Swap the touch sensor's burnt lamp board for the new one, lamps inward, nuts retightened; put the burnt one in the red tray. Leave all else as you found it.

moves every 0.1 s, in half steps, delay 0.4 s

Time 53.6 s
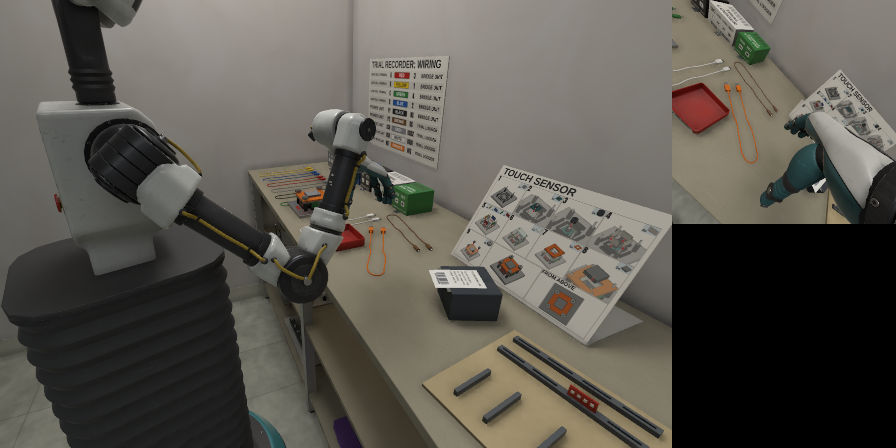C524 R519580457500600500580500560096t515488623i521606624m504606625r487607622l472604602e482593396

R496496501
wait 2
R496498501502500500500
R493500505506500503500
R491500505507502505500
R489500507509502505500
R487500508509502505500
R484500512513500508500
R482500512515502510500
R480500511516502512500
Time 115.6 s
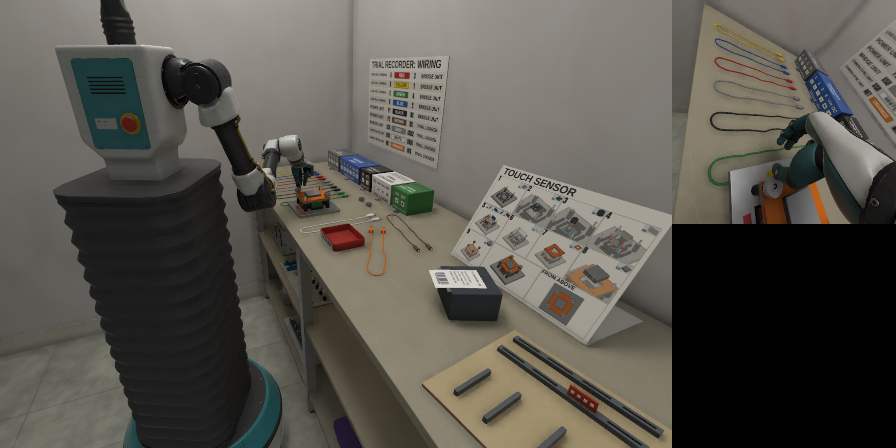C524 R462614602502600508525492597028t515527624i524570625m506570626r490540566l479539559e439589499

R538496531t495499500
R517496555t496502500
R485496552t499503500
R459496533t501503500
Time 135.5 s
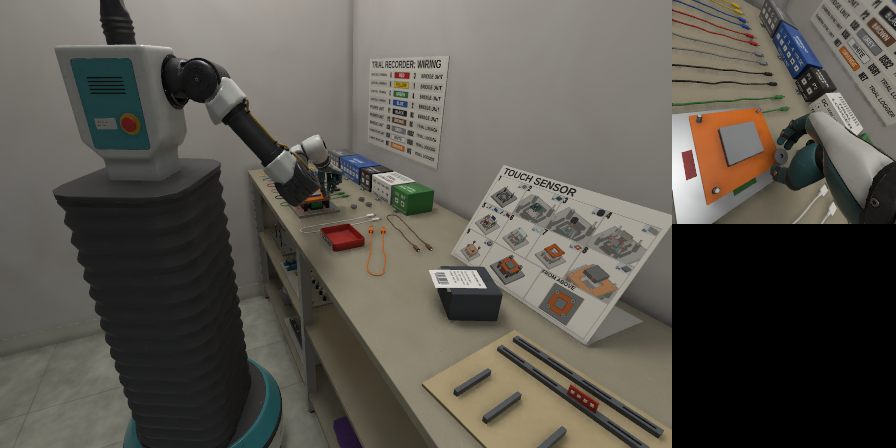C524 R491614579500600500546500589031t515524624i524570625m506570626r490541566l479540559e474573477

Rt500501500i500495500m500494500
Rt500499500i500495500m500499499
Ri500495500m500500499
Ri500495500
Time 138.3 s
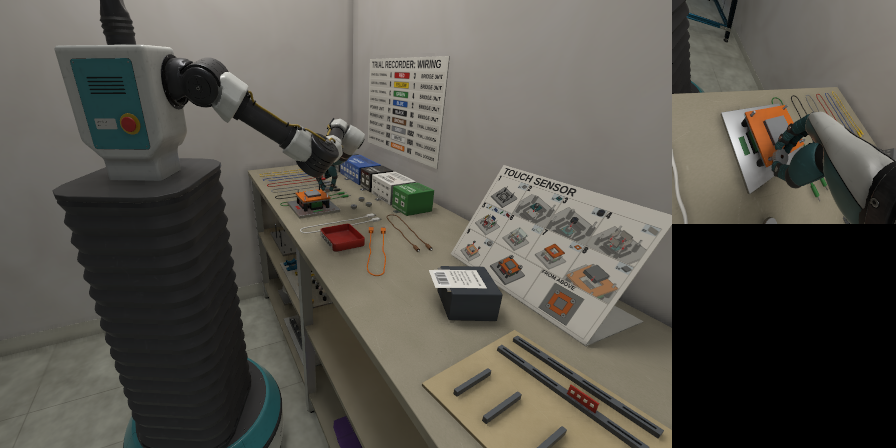C524 R491610579500600500412500548016t515529624i523559625m506562625r490542556l478542551e486558496

hold
R498492500
R500490500
R514488514500514500500
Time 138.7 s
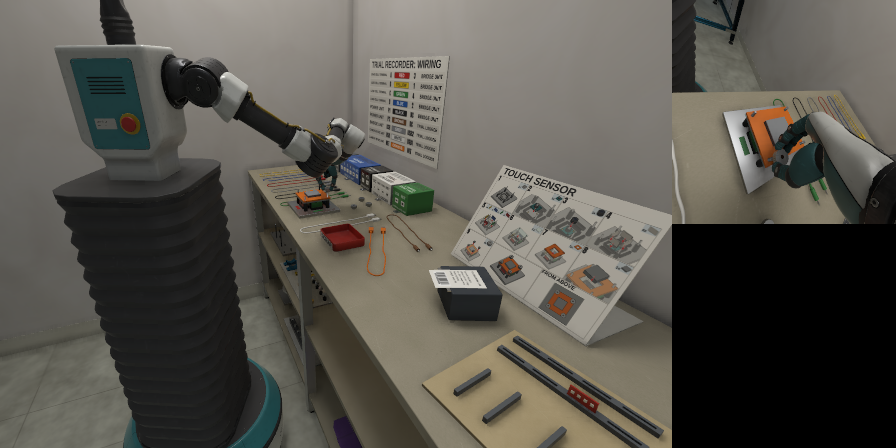C524 R491610579500600500412500547017t514528624i523559625m507562625r490543556l478542551e486559497

R536488533500532500500
R557494556500548500500
R571506570500560500500t502511497
R567534568500566498500t502512497i500495498m499494498
R559562559500568498500t502513497i499494498m499493498
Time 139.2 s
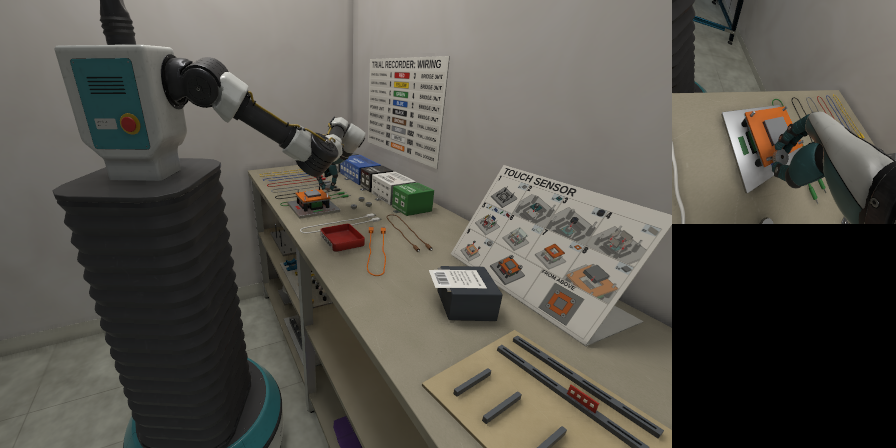C524 R493608581500600500414500552017t514528624i523559625m507562625r490543556l478542551e486558499

R537580537500562498500t501514496m499493497
R521582521502554498500i499494498m500493497
R507568505503538496500
R500546500t501511497i499495498m500494498
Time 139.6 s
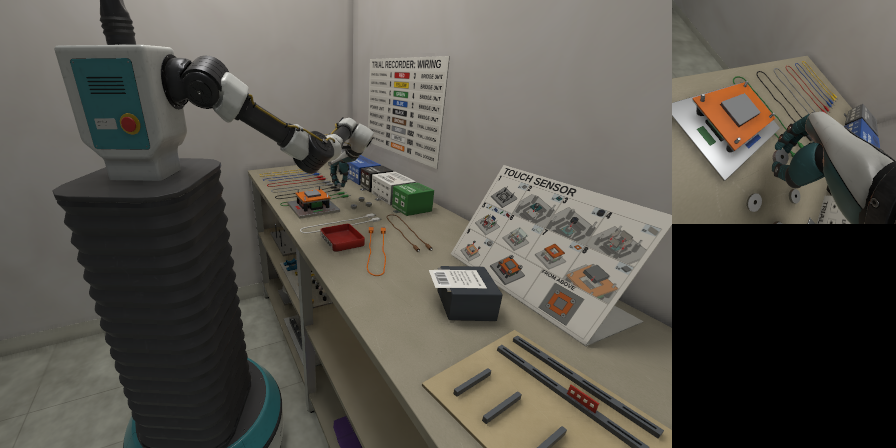C524 R505611593499600500438500578017t515529624i523559625m506562625r490543556l478542551e482559508

R498522498t500505499i499498499m500497499
Rt500499500i500501500m500501500
Rt500497500i500503500m500503500
Rt500496500i500505500m499505500
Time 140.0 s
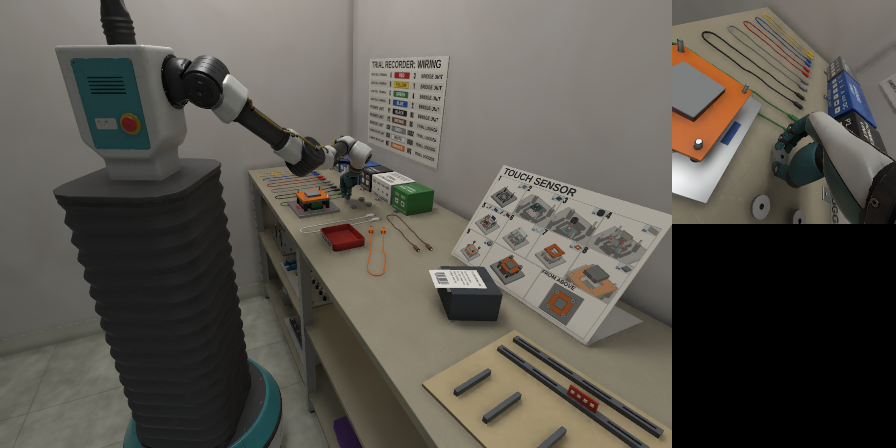C524 R511628599499600500471500596016t515529624i524559625m506562625r490543556l478542551e475564512

Rt500494500i500510500m500507500r500498503l500499501
Rt500497500i500508500m500505500r500497504l501497503
Rt500499500r500498506l501498505
Rt500501500i500501500
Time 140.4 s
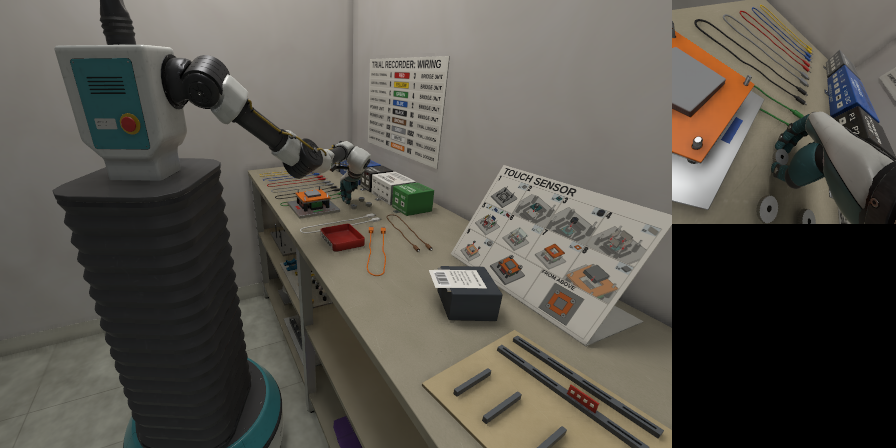C524 R511630599500600500471500596021t515526624i523561625m506564625r490543556l478542551e474565513

Rl500500503
Rr500500502
Rr500500502l500500502
Rr500500502
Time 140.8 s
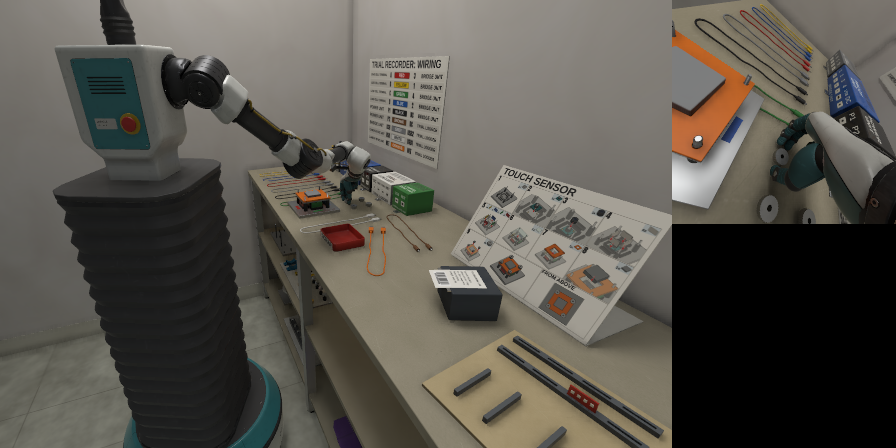C524 R511630599500600500471500596032t515523624i523570625m506570626r490540561l479539555e474565513

Rr500500502l500500502
hold
hold
R499494496
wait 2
R496496497
hold
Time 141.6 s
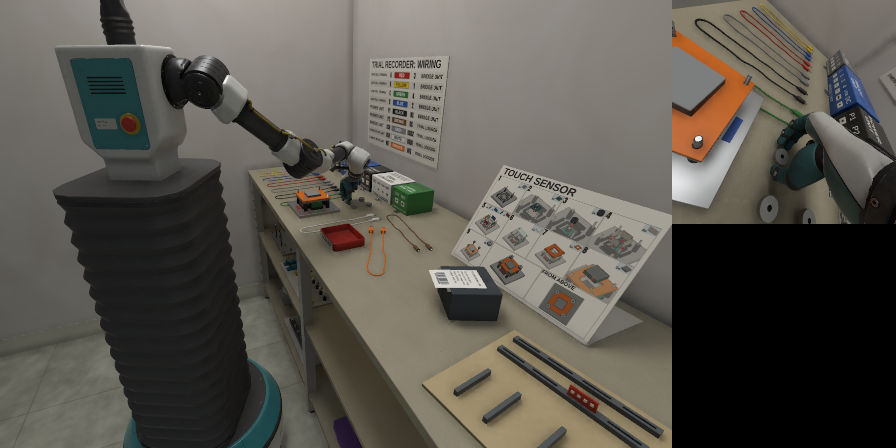C524 R511630599500600500471500596031t515523624i523570625m506570626r490540566l478539559e474565512

hold
R496466497
R494436497
R477408489500498500500
R454400480502494500500
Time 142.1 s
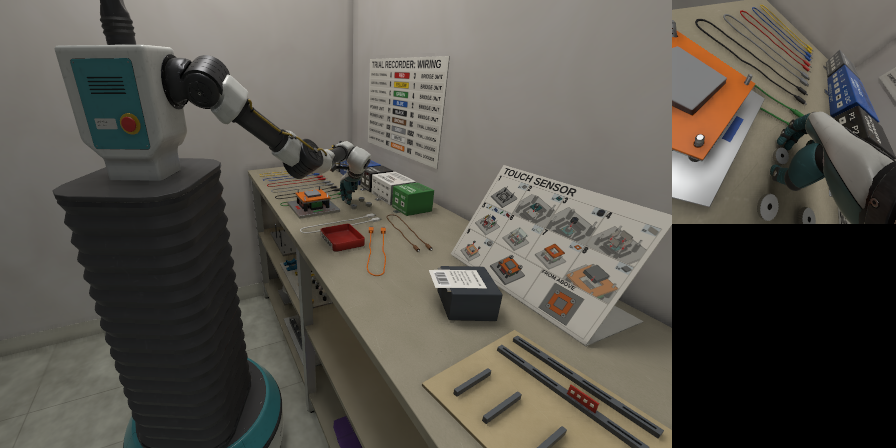C524 R511630598500600500471500596031t515523624i523570625m506570626r490540566l478539559e475565512

R422416467502492500500
R395442457502490502500
R377472453501490504500
R375488453502490502500
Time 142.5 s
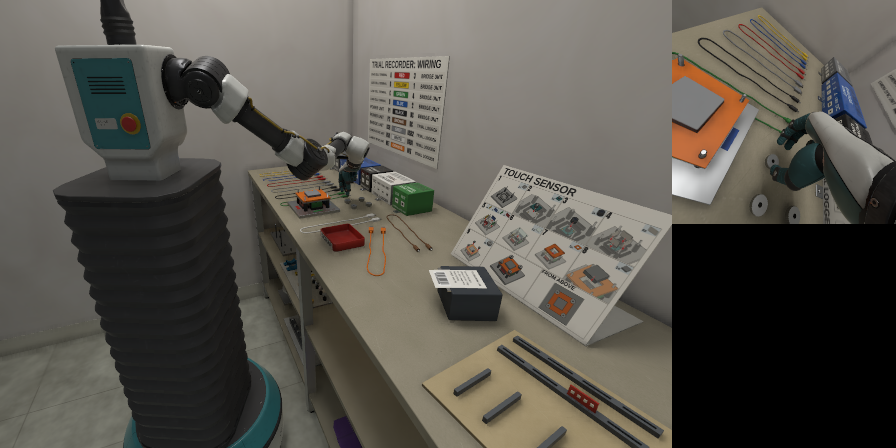C524 R509617597500600501471500596031t515523624i523570625m506570626r490540566l478539559e478564507

R393498459502492502500
R419500471502494502500
R454502484
R480500495
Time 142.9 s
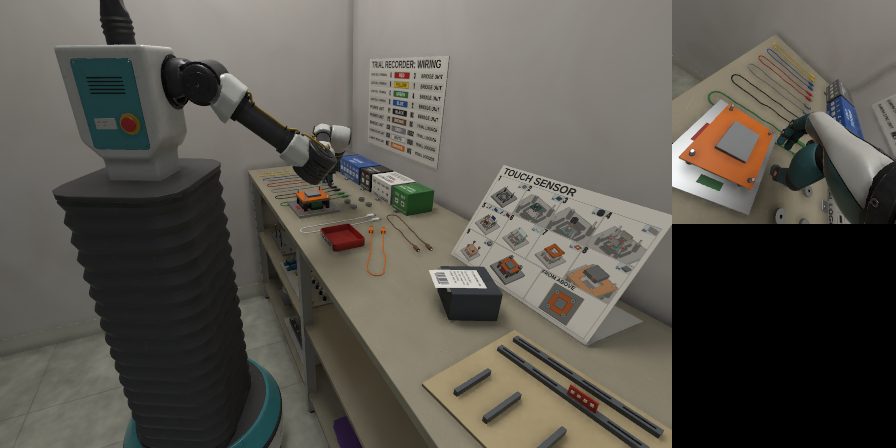C524 R486607588500600502464498593031t515523624i523570625m506570626r490540566l478539559e485562486

hold
hold
hold
hold
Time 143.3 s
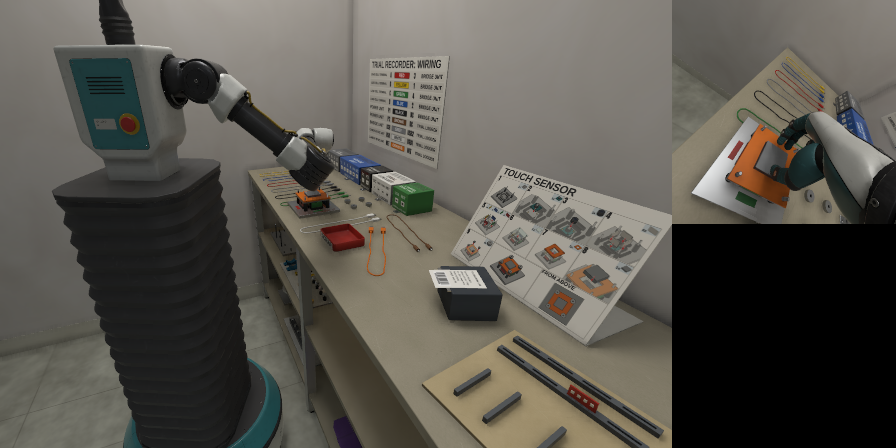C524 R475608583499600503461497592031t515523624i523570625m506570626r490540566l478539559e483563481

hold
R498500502
hold
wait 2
Rt500499501i500503501
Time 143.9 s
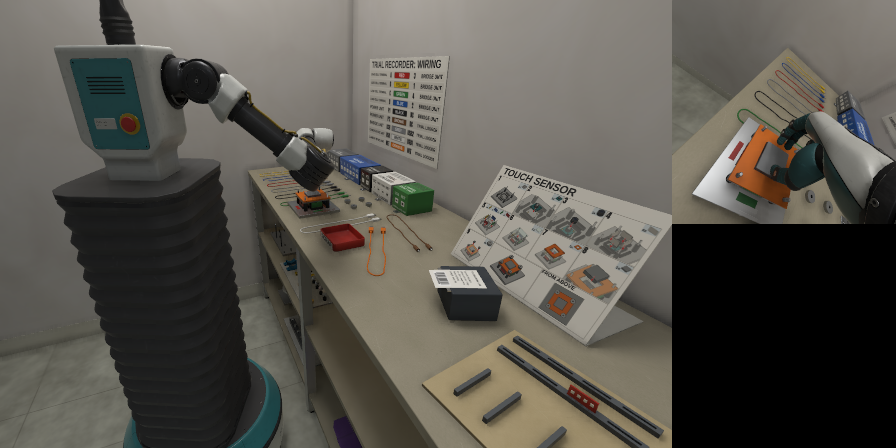C524 R475608584499600503461497592031t515523624i523570625m506570626r490540566l478539559e483564481

Rt500487502i501517500m500509500r499500504l501500501
Rt498466498i500538494m500525498r498507526l501499512
Rt499452488i498545487m499542492r496538547l497517539
Rt499455482i497538485m498545486r497573539l492559540
Rt499473484i498524486r499577513l489581513
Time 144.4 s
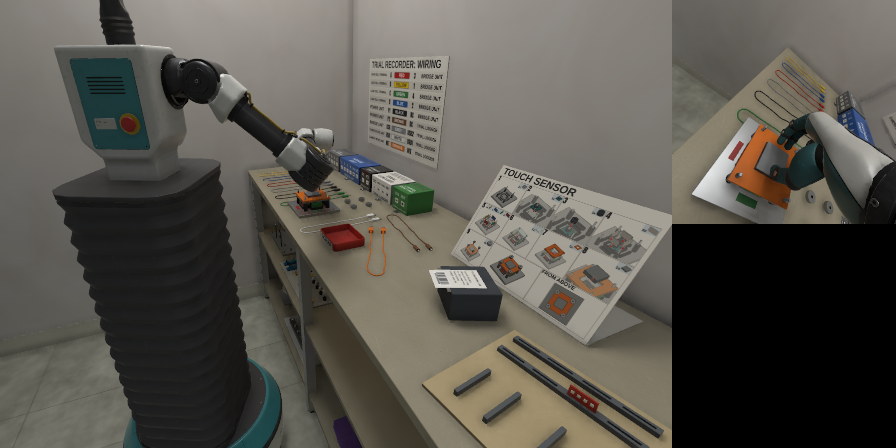C524 R475608584499600503461497592034t515522625i523572626m506571626r490540566l478539560e483564481

Rt501489491m499518490r500552492l492565487
Rt501496495m500508494r501522490l498531480
Rr500509494l501510489
R498510500t501504504i500495504m500496504r500497503l504497503
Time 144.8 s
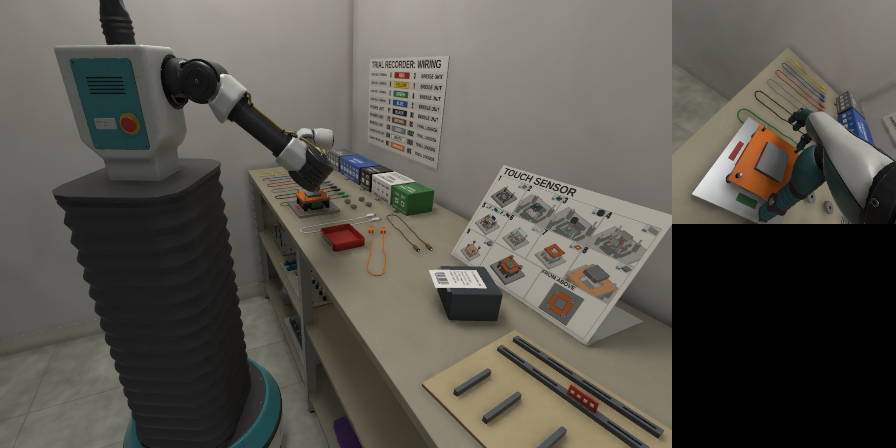C524 R475608584499600503461497592096t514471613i522622613m505618616r487593617l473575606e483564481

R498538498m500496505r500497504
R498556498500502500500i500496504m500496504r500496504
R498554498t500504503i500497503m500495504r500496504
R498542500i500497503
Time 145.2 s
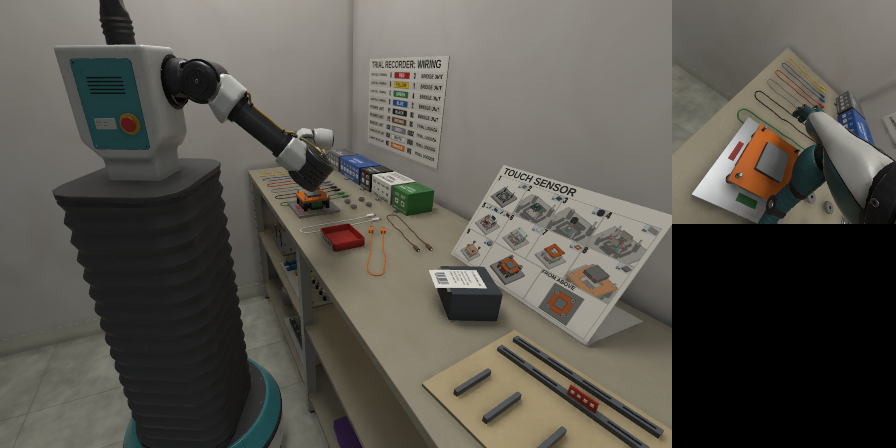C524 R475608584499600503461497592096t515464606i521630607m504630608r488629605l469623586e483564481

R498530500t500503502i500496503
R498520500t500501500i500499500m500499500r500499500
R498510502t500506503i500497502m500497501
R498506502t500501500i499500500m500499500
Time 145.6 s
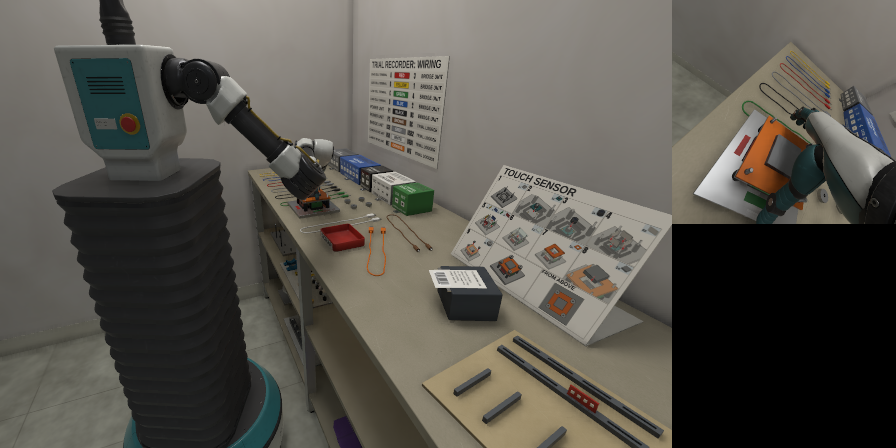C524 R475618583499600503462497593096t515470612i521624612m504623615r488623611l472618591e478570481

Rt500505503i500497502m500498501
Rt500511505i500493503m500496501
R498496500t500497499i500498502m500498503r500497502l500496503
Ri500499502m500497503r500496503l500495505
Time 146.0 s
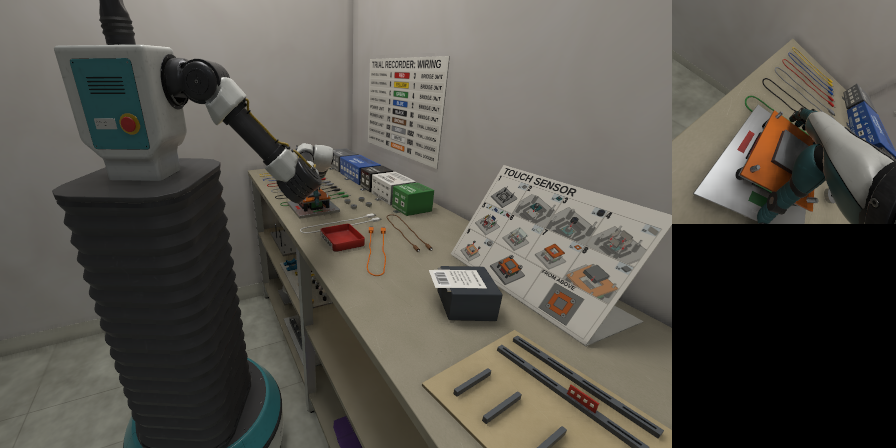C524 R475623584499600503462497592096t515474614i521621614m504620616r488622612l472618592e475572481

Rt500490494i500500501m500497503r500496503l500495505
Ri500496503m500495503r500496503l500495504
Ri500495503m500495503r500496503
Rt500498499i500501500m500495503r500496503l500491506
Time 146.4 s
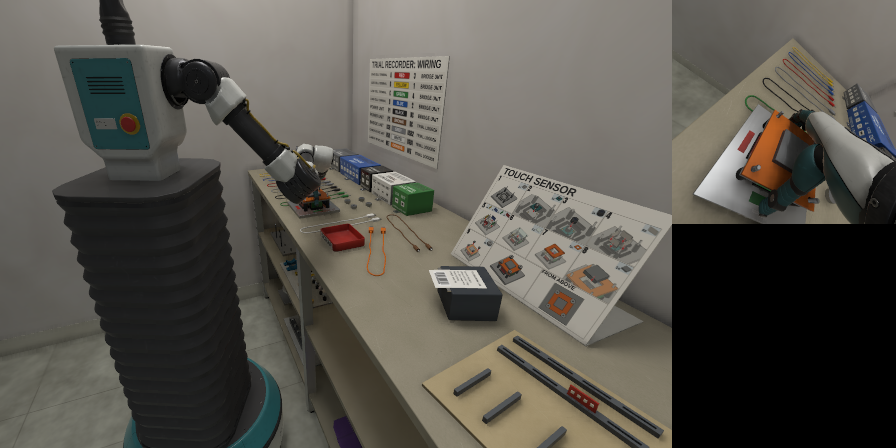C524 R475623584499600503462497593096t515477616i521617617m504618618r488620613l472615594e474573482

Rt500498499i500501499m500495503r500495503
Rt500501500i500497501m500499500r500494504l500499501
Rt500507504i500493503m500498499
Rt500514508i500489505m500496500r500496501
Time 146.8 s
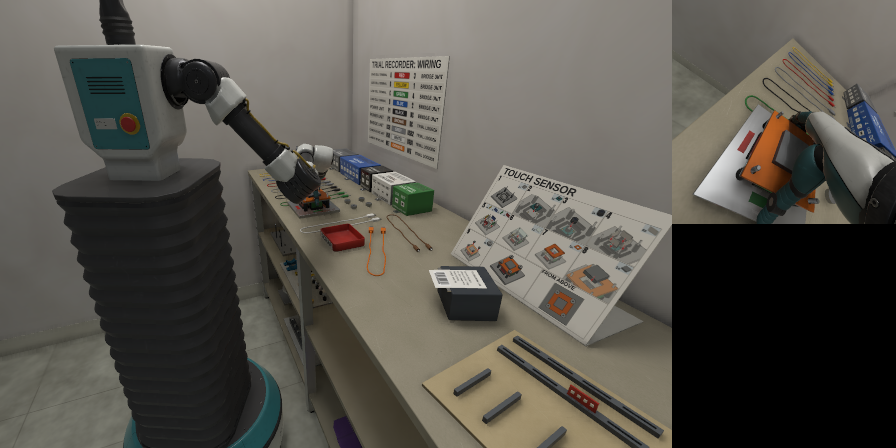C524 R475623584499600503462497592096t515470612i521615619m504612622r488615617l472608600e474573482

Rt500516508i500489504m500495501r500494502
Rt500512505
Rt500514504i500486505m500492503r500497501l500497502
Rm500492503r500496501
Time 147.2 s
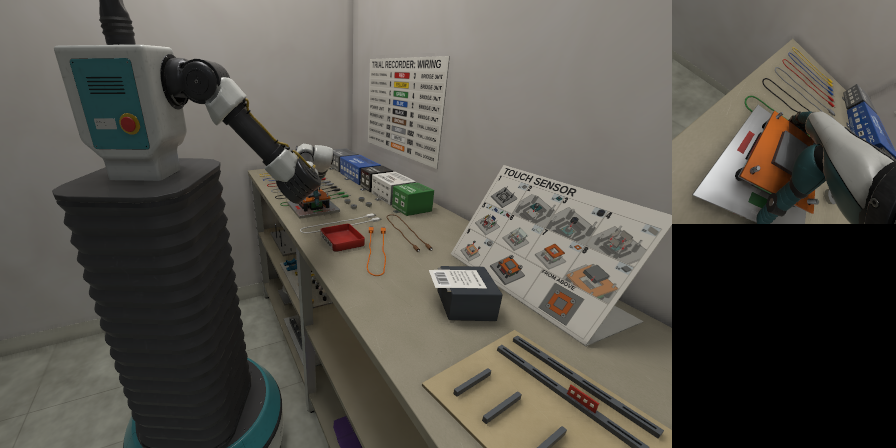C524 R475623584499600503462496592096t516473614i521612620m504610622r488611620l472605602e474573482

Rt500513503i499483506m500489502r500495501l500496502
hold
Ri499481506
Rm500490501r500496501
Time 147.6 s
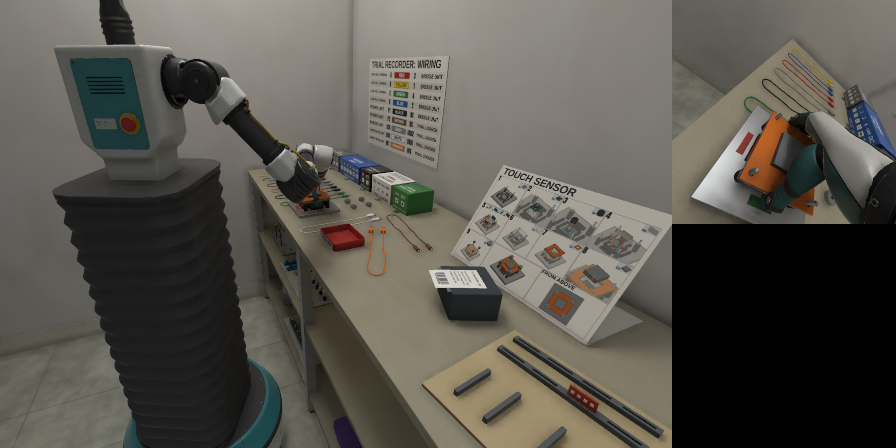C524 R475622584499600504462496592096t515486621i521610622m504607625r488609621l472603603e474573482

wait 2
R499500494
R499496494
R499492496
R499488496
R499484494
R499484494
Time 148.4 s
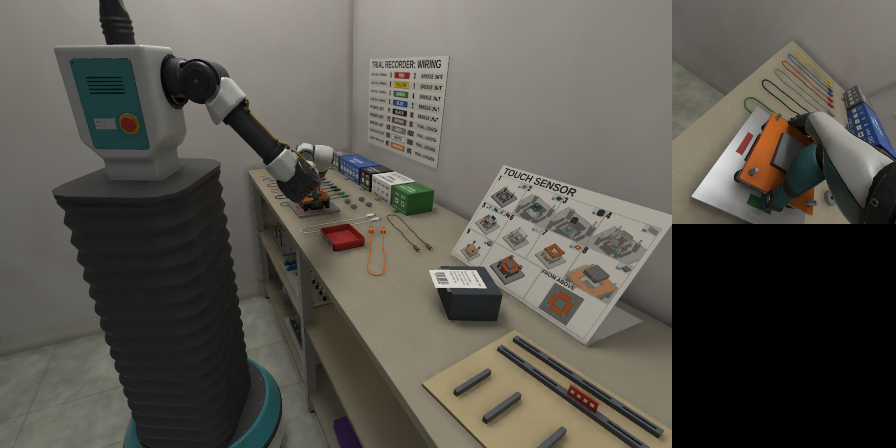C524 R475622584498600504462496592096t515486621i521611622m504607625r488608621l472600604e475572482

hold
hold
hold
R501458496
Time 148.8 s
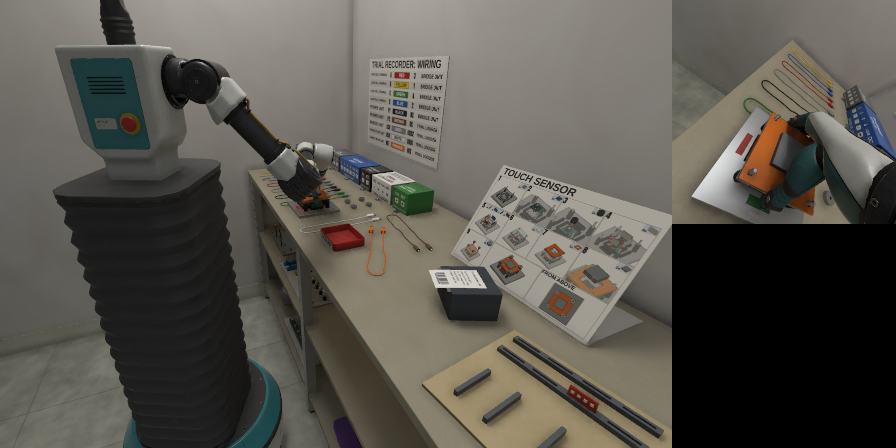C524 R475621584499600503462496592096t515486621i521611622m504607625r488608621l472600604e475572482

R506428497
R536434501
R569464510502500502500
R590486519
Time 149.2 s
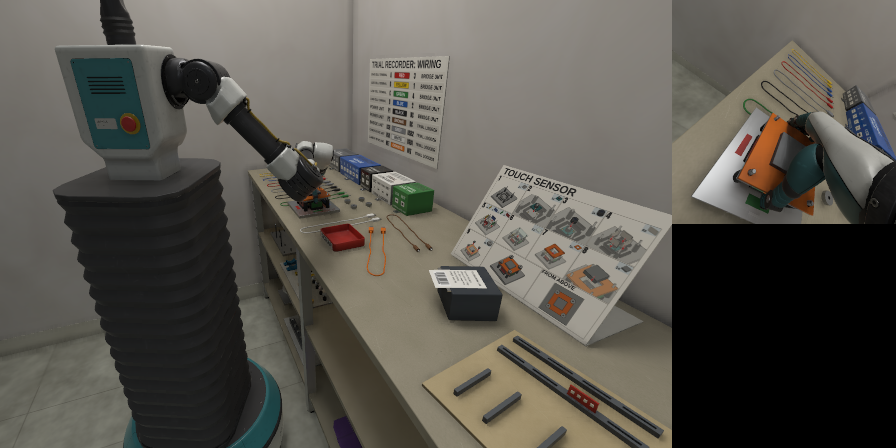C524 R474620584499600503462497592096t515486621i521611622m504607625r488608621l472600604e477570481

R594492523t497512503m500492501l500499501
R592494523500500502500
R592496521t497513502r500494502
R592504519
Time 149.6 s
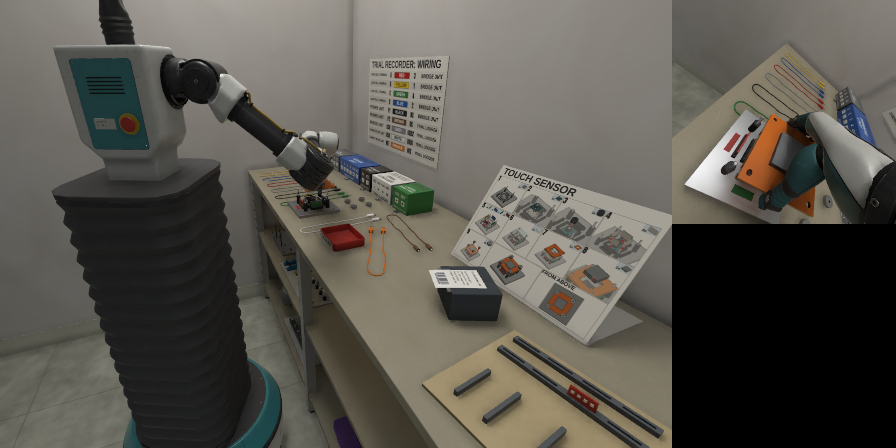C524 R481611584499600503462497592096t517485621i521610622m504606625r488607621l472600604e484562482

R589518516500500500500
R575532512
R561542510500500500500
R543550508500500500500
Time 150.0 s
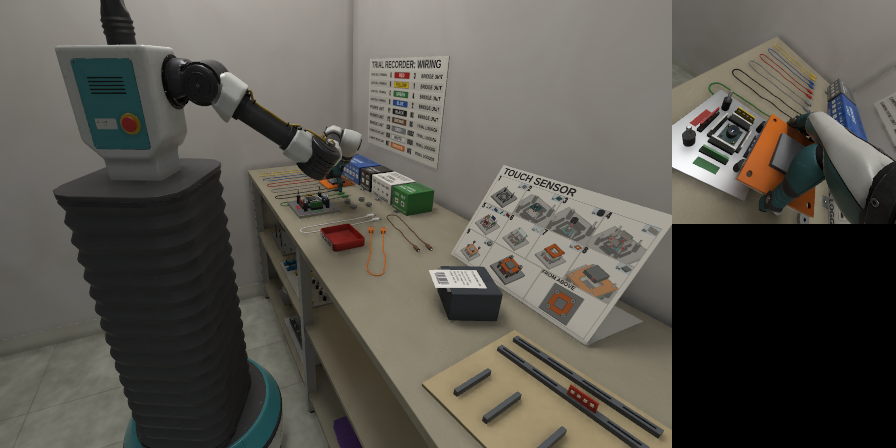C524 R501610589497600503462496592096t516484621i521610623m504605625r488606621l472600605e487558491

R525550506
R508540501500500500500
R500516498
Rt496513502m501493500r501496501
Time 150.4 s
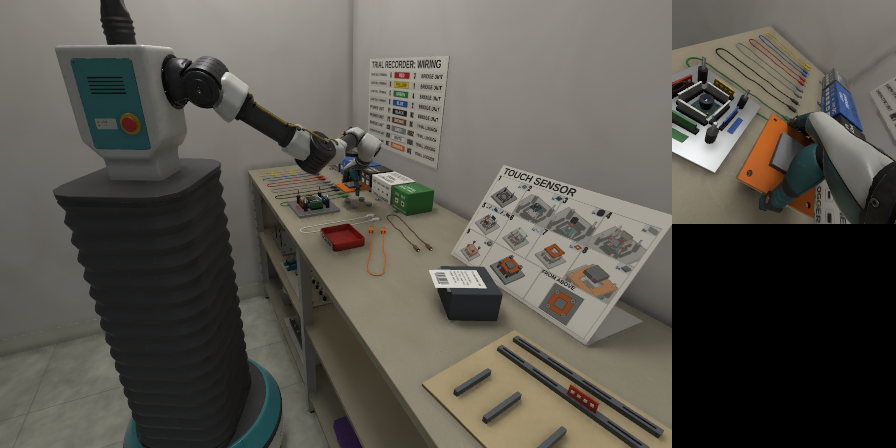C524 R518618593495600503462495592096t516485621i521610623m504606625r487606622l472600605e482557510

hold
R497494495
hold
hold
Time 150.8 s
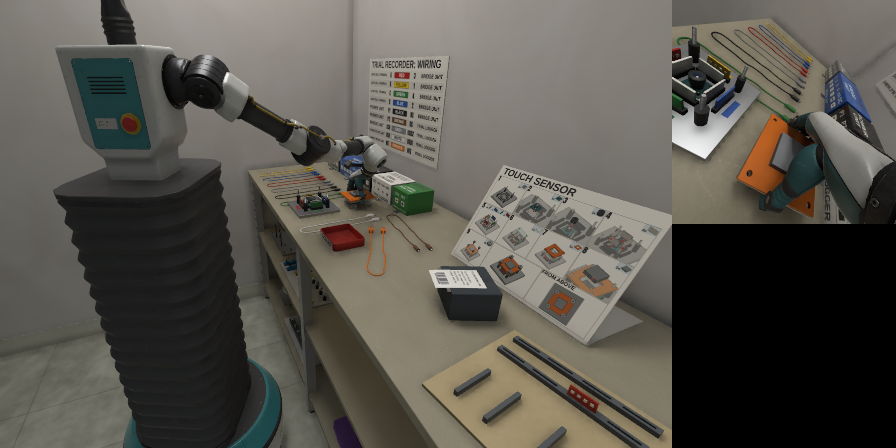C524 R520625594494600503461495592096t516485621i521610623m504606625r487606622l472600605e480556517

R494492497
R493492495
hold
R497492495
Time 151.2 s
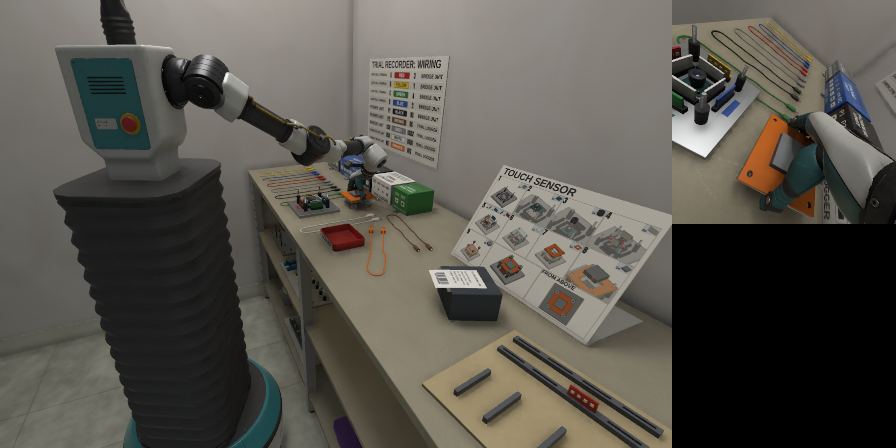C524 R521625593495600503462495592096t515485621i521610623m504606625r488607622l472600605e480556517

hold
hold
R498508498
R498520498502500502500
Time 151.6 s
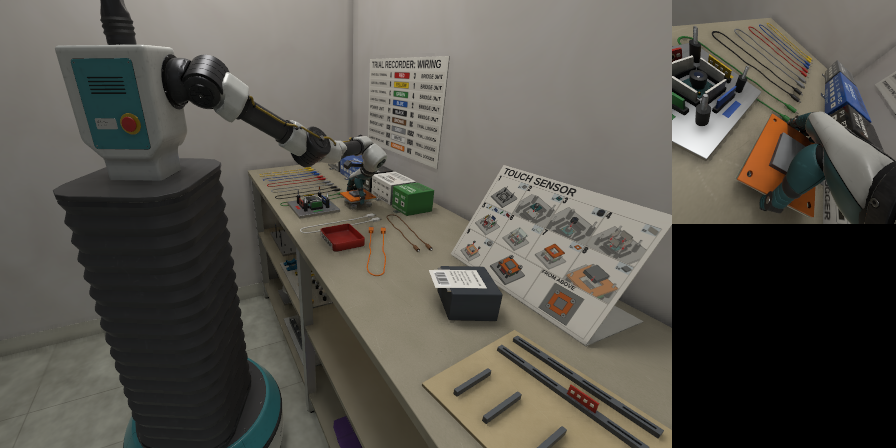C524 R520625593495600503462495592096t515485621i521610623m504606625r488607622l472600605e480557516

R494522499
R492512499
R494504497e495470538
R495500495t499511503i500487504m501495500r500496501e497466536
R493496495t499503501i500496502m500498500r500499500e499476524
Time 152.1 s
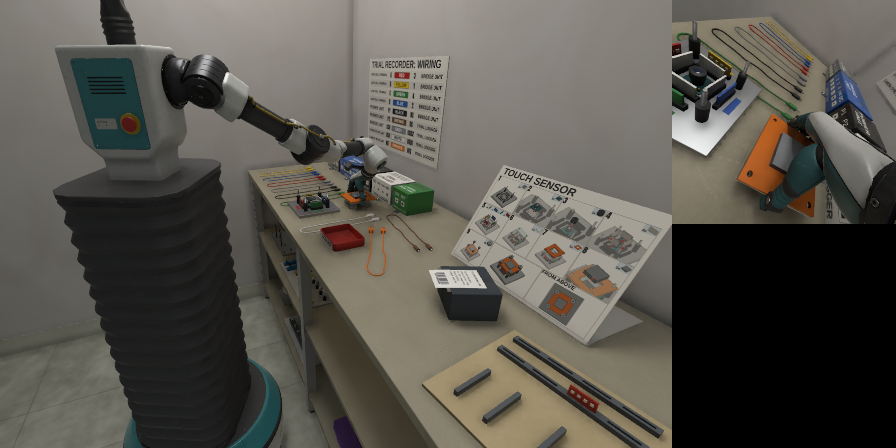C524 R521628593494600504462494592096t515485621i521610623m504606625r488607621l472600605e479553522

Rt500499499i500501499m500501500r500501500l500501500
Rt500497498i500503498m500503499r500503498l500503499
Rt503496498i500506497m500505498r500505497l500504498
Rt504488493i500513491m500515490r500514491l500516489
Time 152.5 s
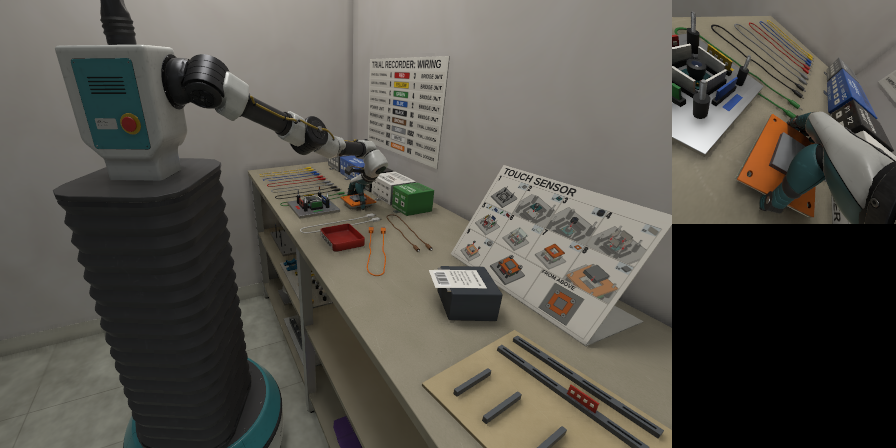C524 R521630594494600504462494592096t515484620i521610623m504606625r488607622l472600605e478549527

Rt498489494i500514489m500513492l500513491
Rt497495497i500510492
Rt497501499i500501497l499505495
Ri500496502l499504496
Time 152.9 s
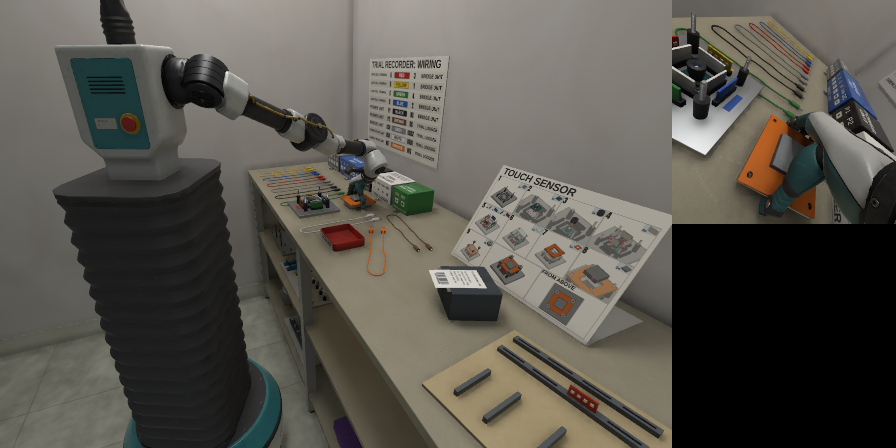C524 R520630594493600504462494592096t516480618i521613621m504609624r488610620l472602604e478548528

Rt500501500
hold
hold
hold
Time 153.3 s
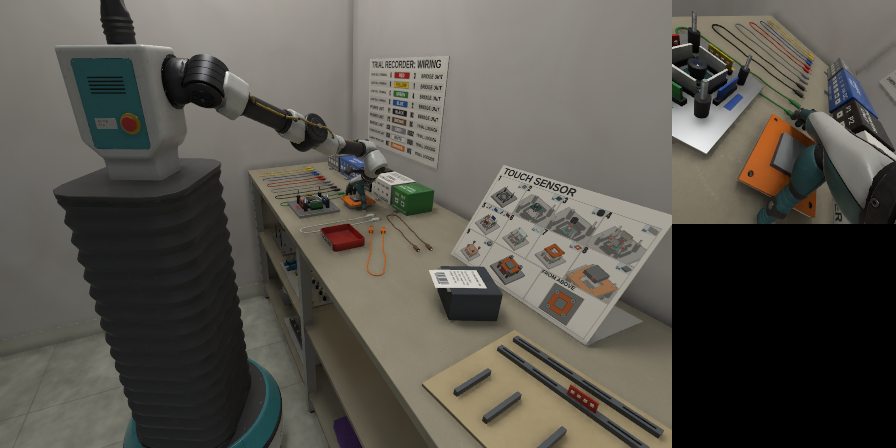C524 R520631593494600504462494592096t515472614i521625612m504622616r488622612l472615594e478548528

R501482496e506524469
R497468495e512546439
R493452493
R491444493
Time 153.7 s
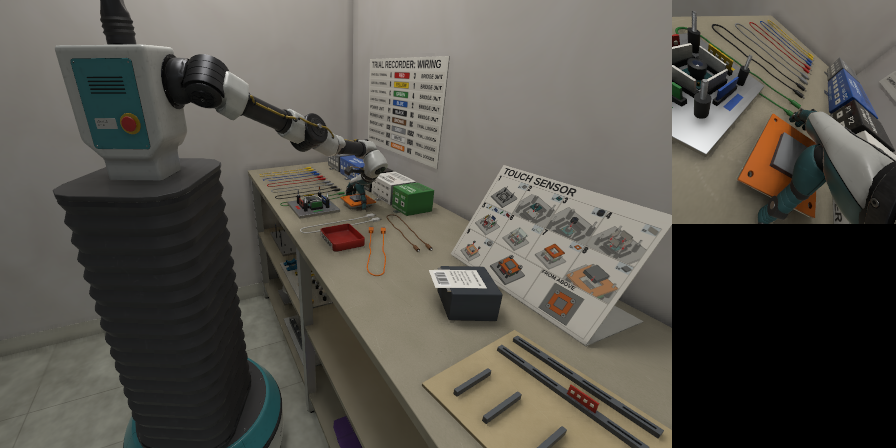C524 R520631593494600504462494592096t515473614i521621615m504622616r488622612l472616594e478548528

R492444497
R494454499
R494472499
R498486500
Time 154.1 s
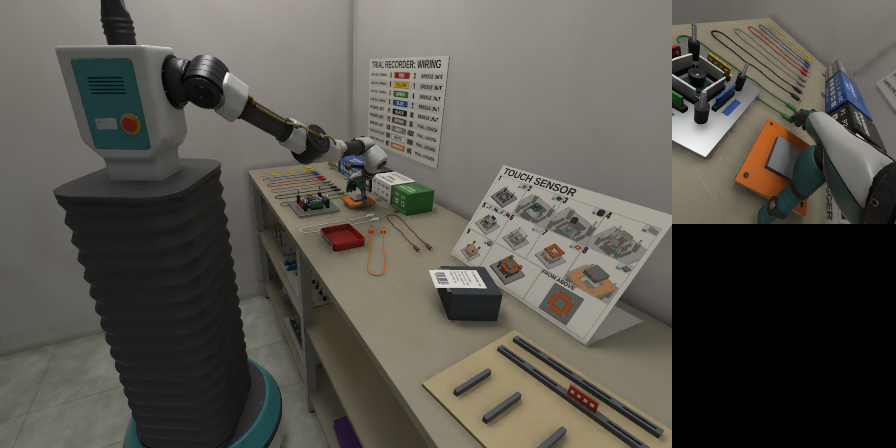C524 R520624593494600503462494592096t515473614i521621615m504622616r488622612l472616594e481556515

hold
hold
hold
Ri500499500
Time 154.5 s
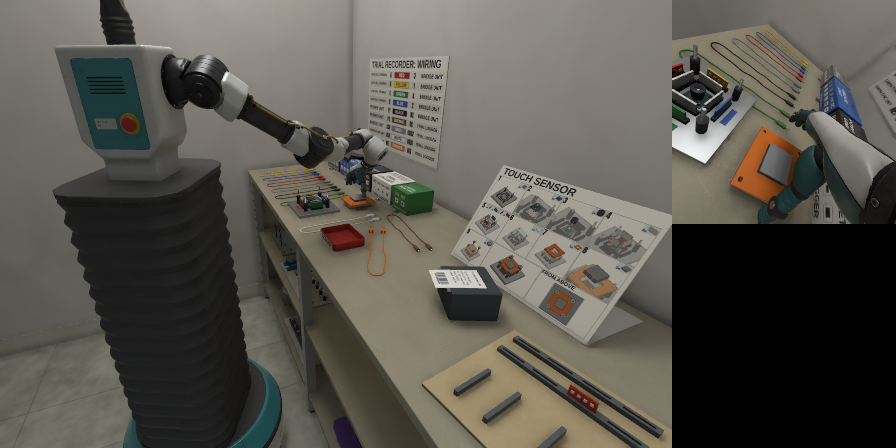C524 R520618593494600504462494592096t515473614i521621615m504622616r488622612l472616594e483556511

Rt500503502i501496503m500497501r500491503l500501499
Rt502507506i502491507m501493505r499457504l501481511
Rt501512508i502486509m502488508r501426480l504443507
Rt502512506i502488506m502488507r502434455l506428479
Rt499508503r502465456l505448453
Rr501492477l502481462
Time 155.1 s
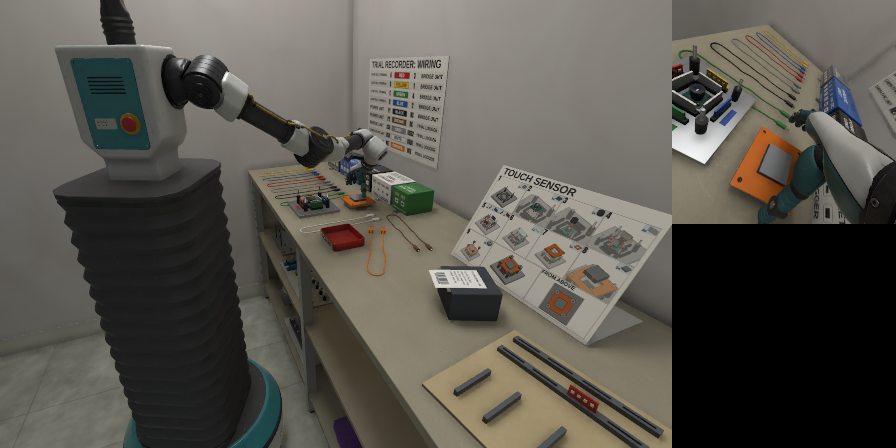C524 R520618593494600504462494592096t515476617i522618618m504619618r487606616l473611598e483556512

Rl501499485
Rm500499501r501500498l501500498
Rr501500498l501500498
Rr500500498
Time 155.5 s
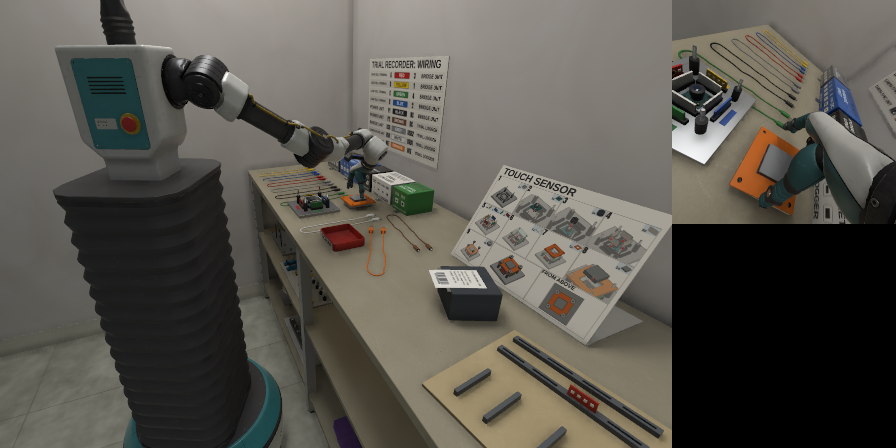C524 R520618593494600504462494592096t516487623i523602625m506607625r489540573l478538570e483556512

Rr500500498l500500498
Rr500500498
Rt500504502i500501500m500498500r500500498l500501498
R496490497500504500500t500518502i500491500m500488500
R496484497498508500500t500517502
R495478495498512500500t500511500i500491499m500489499
R489474494500516498500i500492499m500489499
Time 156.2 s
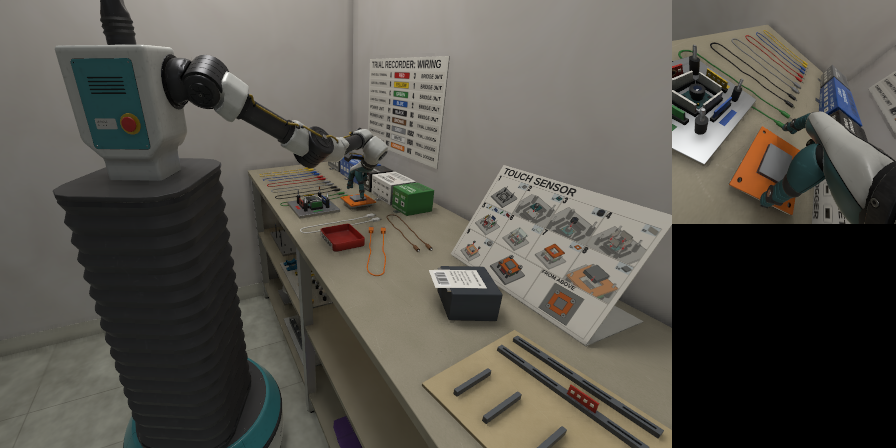C524 R520618593494600504462494592096t515488623i523601626m506606626r490540567l479538561e483556512

R483470494500522498500t500501498i500490500m500488500
R473468492500528498500t500510499i500488500m500488500
R465470491498532500500t500512500i500488500m500488500
R457474488498534500500t500512500i500488500m500488500
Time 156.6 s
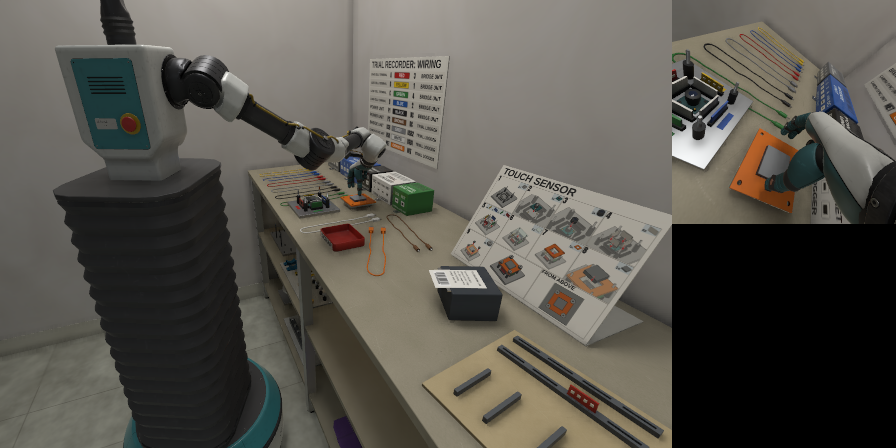C524 R520616593494600503467495594072t515505626i523591626m506593625r490540567l479539560e483557509

R451482489500536500500t500511500i500488500m500488500
R447488489500536500500t500510500i500488500m500489500
R447494489498538500500t500510500i500487500m500488500
R447496489498538500500t500510500i500494500m500490500
